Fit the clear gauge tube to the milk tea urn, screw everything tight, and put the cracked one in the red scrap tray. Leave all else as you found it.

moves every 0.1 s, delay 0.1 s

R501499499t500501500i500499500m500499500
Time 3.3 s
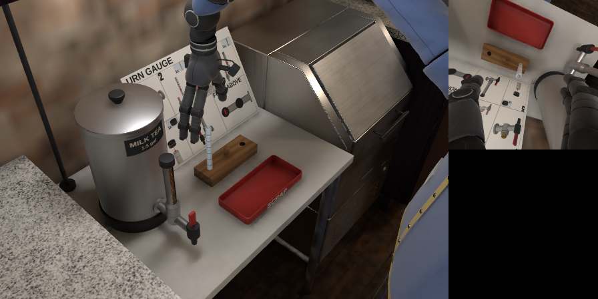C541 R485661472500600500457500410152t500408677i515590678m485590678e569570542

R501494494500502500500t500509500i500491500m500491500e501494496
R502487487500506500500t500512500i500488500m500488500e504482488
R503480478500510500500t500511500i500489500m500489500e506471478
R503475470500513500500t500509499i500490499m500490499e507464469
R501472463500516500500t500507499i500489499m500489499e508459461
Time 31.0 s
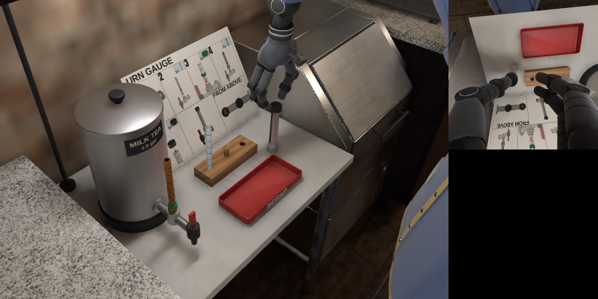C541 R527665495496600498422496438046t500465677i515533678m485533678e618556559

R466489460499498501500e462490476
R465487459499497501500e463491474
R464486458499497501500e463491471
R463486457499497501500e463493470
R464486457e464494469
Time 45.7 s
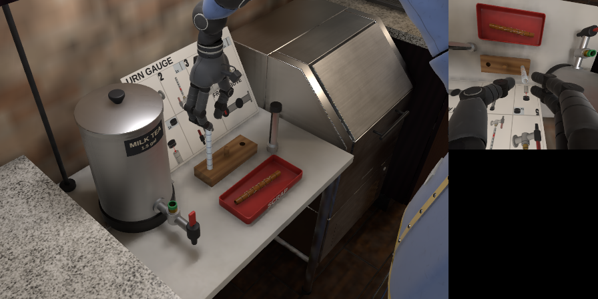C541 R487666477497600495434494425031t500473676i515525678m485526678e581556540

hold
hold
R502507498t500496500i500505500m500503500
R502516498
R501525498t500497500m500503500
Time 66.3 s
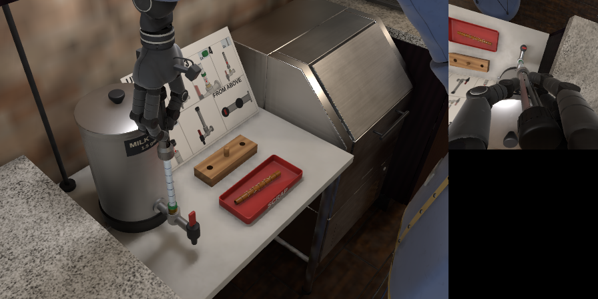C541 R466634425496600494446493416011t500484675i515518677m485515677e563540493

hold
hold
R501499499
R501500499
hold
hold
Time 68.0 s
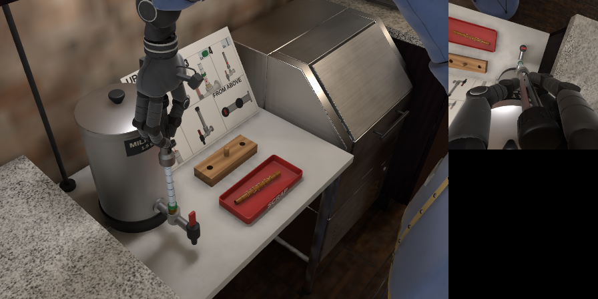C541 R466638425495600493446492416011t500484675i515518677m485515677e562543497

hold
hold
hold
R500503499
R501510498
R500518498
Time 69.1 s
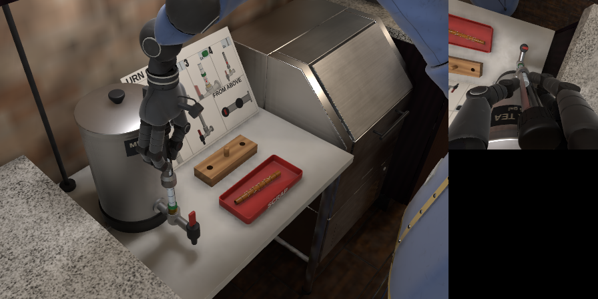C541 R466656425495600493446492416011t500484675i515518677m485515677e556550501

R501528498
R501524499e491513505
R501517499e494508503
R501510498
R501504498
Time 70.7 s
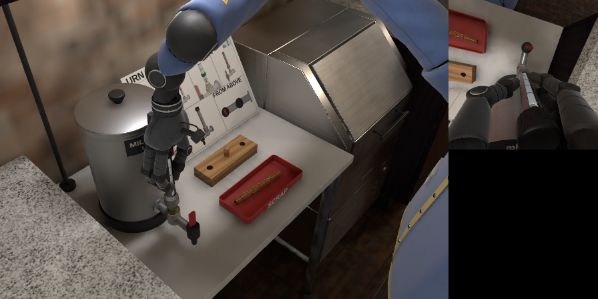C541 R466671425495600492446491416011t500484675i515518677m485515677e550559505

hold
R501499498501501501500
R501500498
R502502498501500500500
R501503499
R501503499
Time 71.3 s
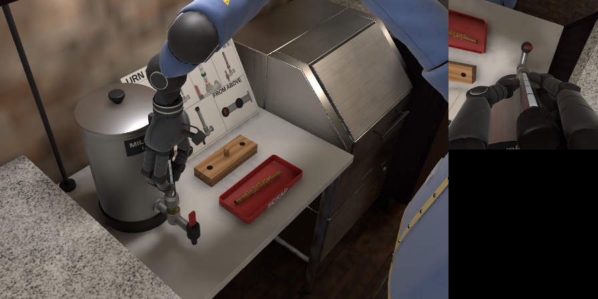C541 R466672425494600493446491416011t500484675i515518677m485515677e550559505

R500503499
R500504499
R500505499
R500504498
R501504498
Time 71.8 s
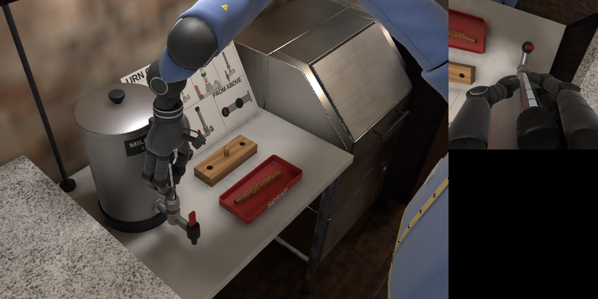C541 R466674425495600493446492416011t500484675i515518677m485515677e549560505

R501504499
R500503500
R500501499
hold
hold
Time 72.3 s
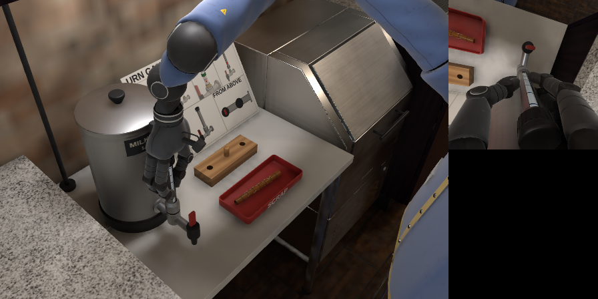C541 R466676425495600493446491416010t500484675i515518677m485515677e548562506

hold
R500500499501508500500
R500500499501515500500e497504500
R501500500500518500500e497505502
R501500500500519500500e497506503
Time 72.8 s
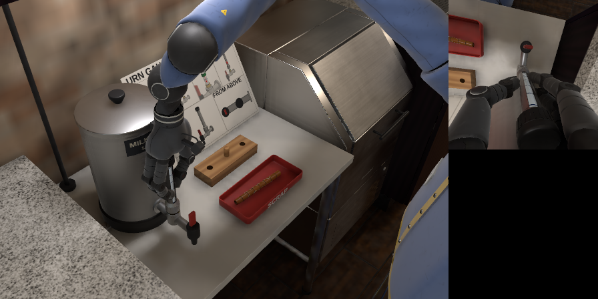C541 R466676425494600494437492423010t500484675i515518677m485515677e548562506

R501501500500519500500e496506502
R501500499500519500500
R501500499500520500500
R501501499501519500500
R501501500501519500500
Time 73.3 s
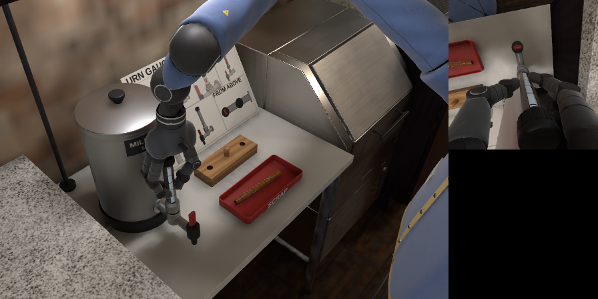C541 R466676425492600496414491449010t500484675i515518677m485515677e547564507

R501501500500518500500
R501501500500511500500e498503500
hold
hold
R500499499500500500500
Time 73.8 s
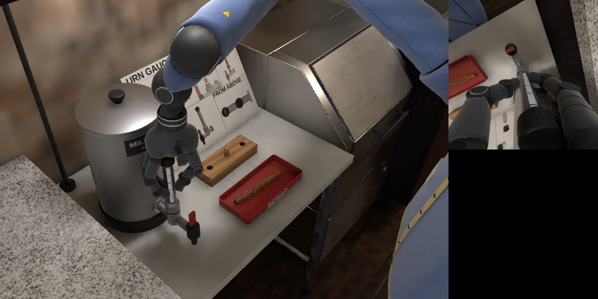C541 R467676425492600498405491470010t500484675i515518677m485515677e545566506

hold
R501499499
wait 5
Rt500520491m500485494
R500500500500501500500t500510496i500489496m500493497
R500500501500502500500t500499500i500500501m500500501
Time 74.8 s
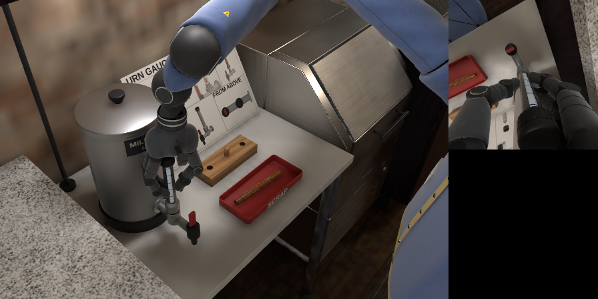C541 R467676425492600498405492470010t500484675i515518677m485515677e546566506

R500500501501501500500t500498500i500502500m500502500
R500500501501499500500t500497500i500503500m500503500
R500494500501496500500t500497500i500503499m500504499
R500486499500493499500t500490500i500508500m500511500
R501477499501490499500t500482501i500519500m500519501
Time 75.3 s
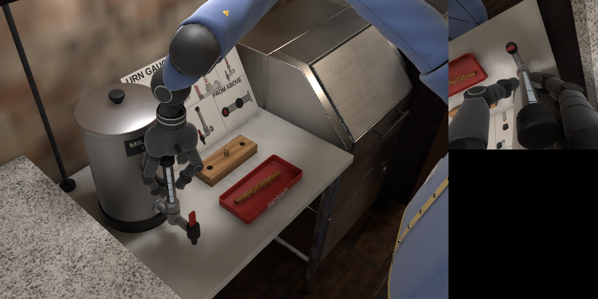C541 R466675425492600499406492467019t500479675i515523677m485519677e546565506

R501472499501487498500t500476501i500527500m500525501
R501469499501485498500t500473501i500528500m500528501e510480486
R499468499502484497500t500476500i500522500m500525500
R495469496502484497500t500484500i500512500
R489472492501484498500
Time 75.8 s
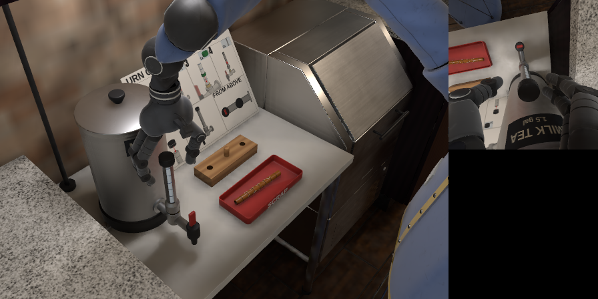C541 R466660425496600499418496443087t500445677i515556678m485553678e551555500

R483481490501485498500
R482490486501487498500
R490496478501492499500
R500497474e494498477
R504498476
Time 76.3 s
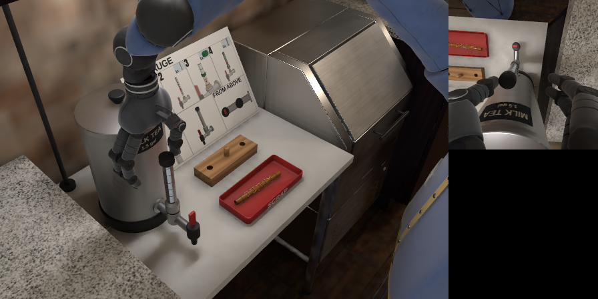C541 R460653418500600500432500427097t500439677i515558678m485558678e549551486

R502498481
R497498485t500507500
R494499488t500509500
R490500490t500511500
R487500493t500514501
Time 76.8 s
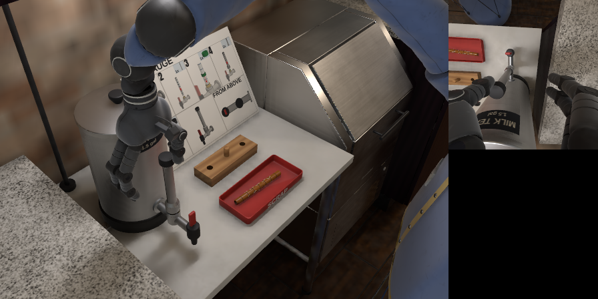C541 R460652410500600500431500428104t500432676i515558678m485558678e548551479

R483499498t500516501
R481499505t500517501
R483500511t500508500
R488500513
R494499512t500495500
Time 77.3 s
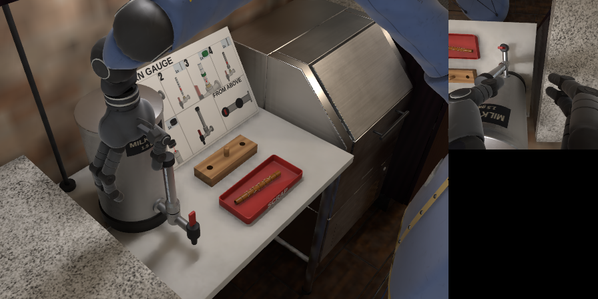C541 R452653410500600500431500428084t500451676i515558678m485558678e545553474

R497499513t500493500
R501499514t500490500
R504499514t500488500e504498509
R507499512t500485500
R511499509t500484500
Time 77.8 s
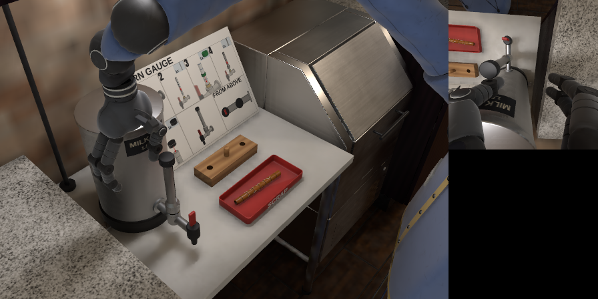C541 R450653417500600500432500427086t500450676i515558678m485558678e546553477

R514499505t500485500
R516499500t500488500
R516500495
R513501494t500499500
R508501496t500502500
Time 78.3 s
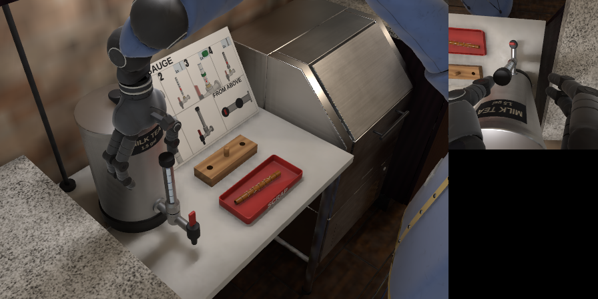C541 R457653418499600500432499427104t500432676i515558678m485558678e549551483

Rt500506500
Rt500507500
Rt500507500
R501499497t500507500
R503499492t500507500
R506499487t500508500
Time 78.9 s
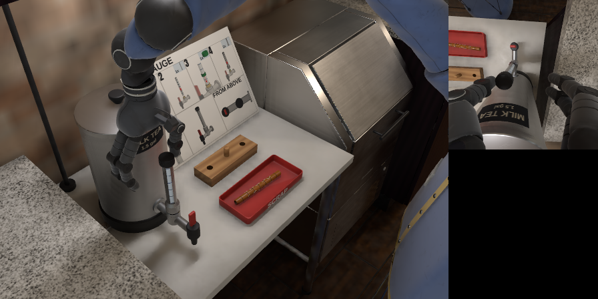C541 R459653417499600500432500427100t500436676i515558678m485558678e549551484

R505499484
R502499484t500510501
R497498485t500512501
R493498488t500513501
R489498491t500513500e495501486
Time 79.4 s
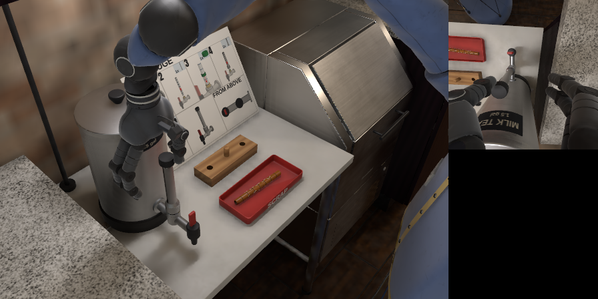C541 R461653411500600500431500427101t500435676i515558678m485558678e548551481

R486499495t500515500
R483499501t500514500
R482499507t500508500
R485499510t500499500
R490499510t500494501
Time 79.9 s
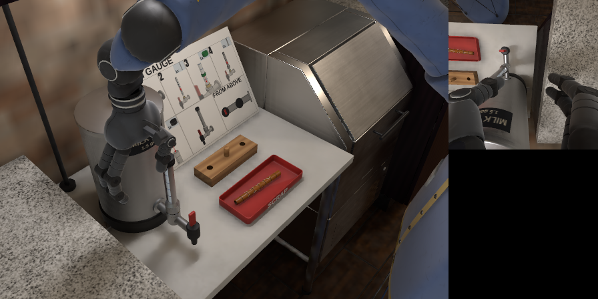C541 R454653409500600500430500428083t500453676i515558678m485558678e545553475

R494498512t500491501
R497499513t500489500
R501499514t500487500
R506499513t500485500
R511499510t500483500
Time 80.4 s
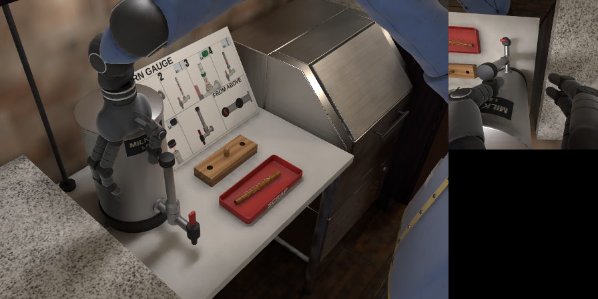C541 R450653415500600500432500427084t500452677i515558678m485558678e545553476

R515499506t500481499
R516498502t500484499
R516498498t500490499e504497506
R512499495t500497500
R511500492t500506500
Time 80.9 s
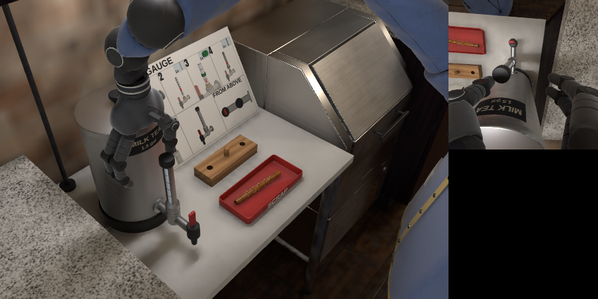C541 R456653418499600500432499426105t500431676i515558678m485558678e549551482

R510500490t500509500
R508500488
R505499486t500507501
R502500485t500508501
R500500489t500509501
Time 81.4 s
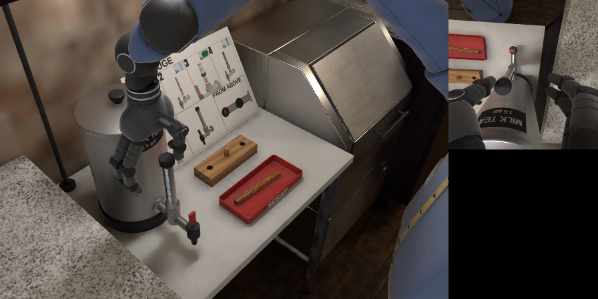C541 R461653414499600500432500427101t500435676i515558678m485558678e549551482

Rt500509501
Rt500509500
Rt500509500
Rt500509500
R498499496
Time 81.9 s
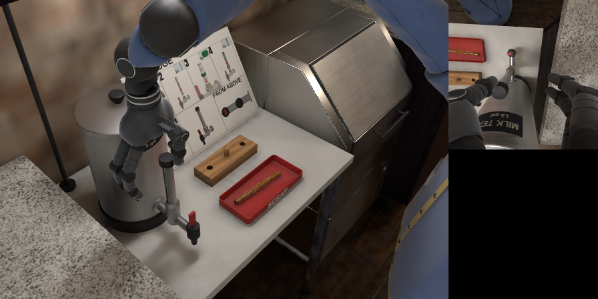C541 R461653411500600500431500427098t500438676i515558678m485558678e548551481

R497499494t500509500
R495499493t500509501
R494498494t500509501
R493498496
R493499498
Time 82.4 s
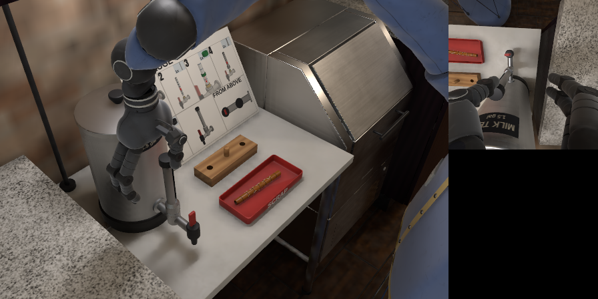C541 R460653409500600500431500428094t500442677i515558678m485558678e547552479

R493499499t500502500
R493499500t500499499
R493499501t500496499
R493499502t500494499
R493498504t500492500
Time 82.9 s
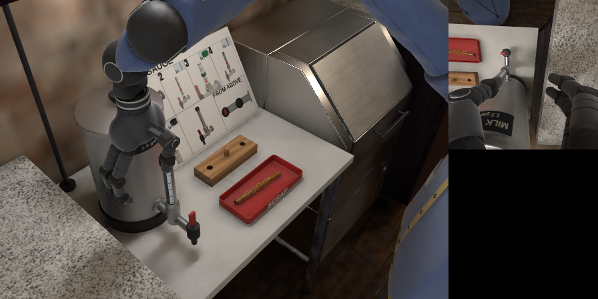C541 R457653408500600500431500428087t500449677i515558678m485558678e546552476

R493498505t500490500
R495498505t500488500
R496498506t500486500e500499494
R496499507t500484500e500499495
R497499507t500482499e499501498
